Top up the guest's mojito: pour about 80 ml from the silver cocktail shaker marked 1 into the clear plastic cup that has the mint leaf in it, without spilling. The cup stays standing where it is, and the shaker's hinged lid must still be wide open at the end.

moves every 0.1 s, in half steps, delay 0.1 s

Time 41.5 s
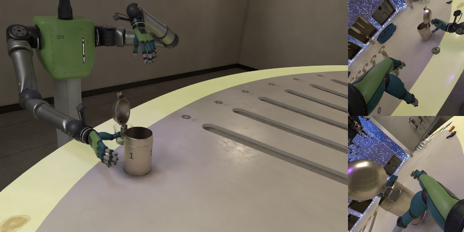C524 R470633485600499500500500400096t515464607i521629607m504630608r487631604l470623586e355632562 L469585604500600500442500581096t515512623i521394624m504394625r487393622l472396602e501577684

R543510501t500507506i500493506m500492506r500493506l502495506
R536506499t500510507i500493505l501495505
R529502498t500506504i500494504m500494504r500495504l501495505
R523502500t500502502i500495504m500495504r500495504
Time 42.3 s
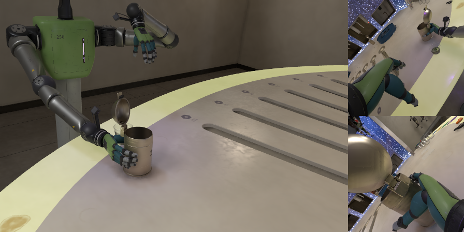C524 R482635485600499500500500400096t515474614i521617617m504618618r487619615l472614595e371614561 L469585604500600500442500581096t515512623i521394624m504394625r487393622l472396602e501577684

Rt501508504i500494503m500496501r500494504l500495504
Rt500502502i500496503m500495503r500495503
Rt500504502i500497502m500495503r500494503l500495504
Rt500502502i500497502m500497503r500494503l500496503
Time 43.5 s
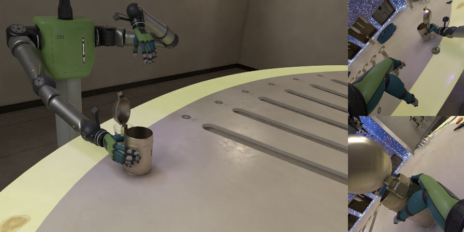C524 R482635485600499500500500400096t515486622i521608623m504602626r488602621l472606601e372614561 L469585604499600500442500581096t515512623i521394624m504394625r487393622l472396602e501577684

Rt500508502i500495502m500499500r500498501l500498501
Rt501526505i500487504m500495500r500496501
Rt501543504i500478505m500490500r500495501l500498501
Rt501546502i499475505m500487500r500494501
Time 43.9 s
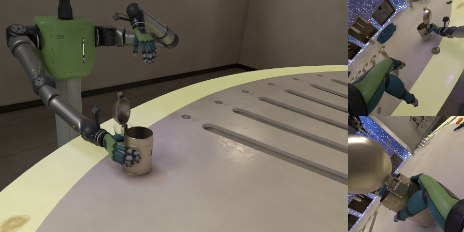C524 R482635485600499500500500400096t515490623i521606624m504601625r488601622l472604602e372614561 L469585604499600500442500581096t515512623i521394624m504394625r487393622l472396602e501577684

Rt501548502i499473505m500483500r500493501l500501500
Rt501547501
hold
Rl500499501
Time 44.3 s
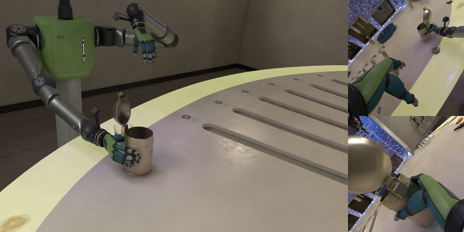C524 R482635485600499500500500400096t515491624i521606624m504601625r487601622l472605602e372614562 L469585604499600500442500581096t515512623i521394624m504394625r487393622l472396602e501577684

hold
R500498500
R500492500t501547501l500498501
R500484500
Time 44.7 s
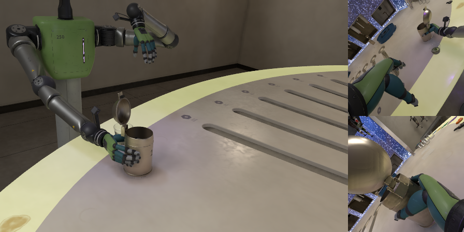C524 R482635485600499500500500400096t515491624i520605624m504601625r487601622l472603603e371615561 L469585604499600500442500581096t515512623i521394624m504394625r487393622l472396602e501577684

R502474499l500497501
R502466499
R502462499r501493501l500497502
R500470500
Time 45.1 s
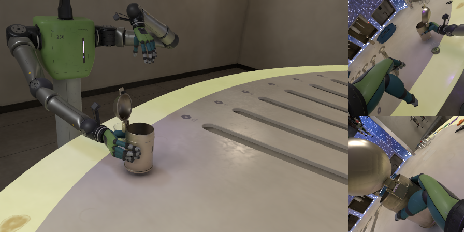C524 R482630485600499500500500400096t514491624i520604625m503600626r487601622l472601604e369617560 L469585604499600500442500581096t515512623i521394624m504394625r487393622l472396602e501577684

R500478500
R500488500t503547501r501493501l499500500
hold
R500496500
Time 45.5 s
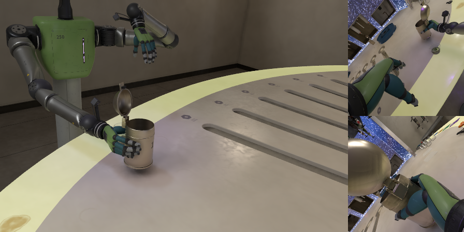C524 R482626485600499500500500400095t514492624i520604625m503600626r487601622l472601604e367619561 L469585604499600500442500581096t515512623i521394624m504394625r487393622l472396602e501577684

Rt503546501i501475504m501483499l499504498
R501496504
R500490513l501502499
R490484514494498500500t504546501i500477504m501483500l501498501
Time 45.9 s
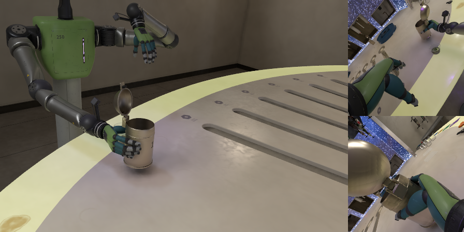C524 R482626485600499500500500400094t513492624i520603625m503600626r487601622l471604603e367619561 L469585604499600500442500581096t515512623i521394624m504394625r487393622l472396602e501577684

R480480516484496502500
R477480519475494501500
R481482529468492501500t504545501l500501499
R481484529467490502500e449498468
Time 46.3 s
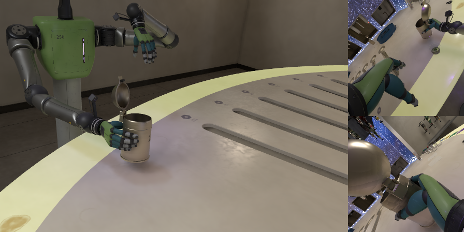C524 R478622490600500504504486401095t514492624i520603625m503600626r487601622l472602604e362626562 L469585604499600500442500581096t515512623i521394624m504394625r487393622l472396602e501577684

R481488529467490502500e453490464
R481490524468490501500l500503498
R483492523468490501500
R481490524467490502500
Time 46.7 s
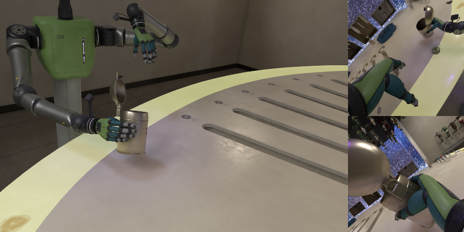C524 R474620496599503510511462408095t514492624i520603625m503600626r487601622l472604602e352625556 L469585604499600500442500581096t515512623i521394624m504394625r487393622l472396602e501577684

R479492525467490502500
R479492525467490502500
R481494524467490502500
R482494526467490502500
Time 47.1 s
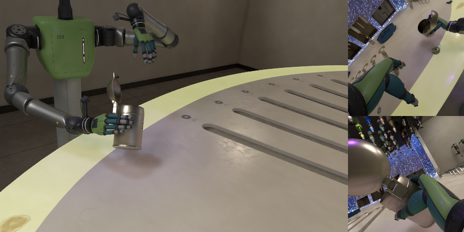C524 R470619502598508516517440422095t514492624i520603625m503600626r487601622l472605601e346623552 L469585604499600500442500581096t515512623i521394624m504394625r487393622l472396602e501577684

R483496523468490501500
R483498523467492502500
R483500523467492502500
R482502522468490501500
